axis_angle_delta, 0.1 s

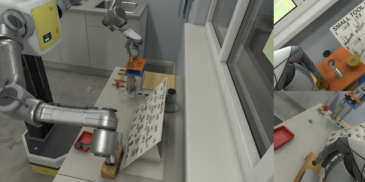R 619 -498 122, -1 -1 -100, -1 100 -1, 58, tips 13 14 134, 26 87 136, 7 88 136, -11 43 71. L 596 42 292, -1 -1 -100, -100 7 1, 11, tips 16 -32 134, 16 -70 135, 7 -48 68, -12 -46 60. Base. Camera 779 -954 816, -12 78 -61, 98 19 5

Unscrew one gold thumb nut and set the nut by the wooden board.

right position: 0.0 0.0 0.0; thumb: 0.0 0.0 0.0; index: 0.0 0.0 0.0; middle: 0.0 0.0 0.0; ring: 0.0 0.1 -0.1
left position: 0.0 0.0 0.0; rotation: 0.03 0.00 1.00 29.3; gripper: 0.0; thumb: 0.0 -1.2 -0.3; index: 0.2 1.6 -0.5; middle: 0.0 0.0 0.0; ring: 0.0 0.0 0.0
base: 0.0 0.0 0.0
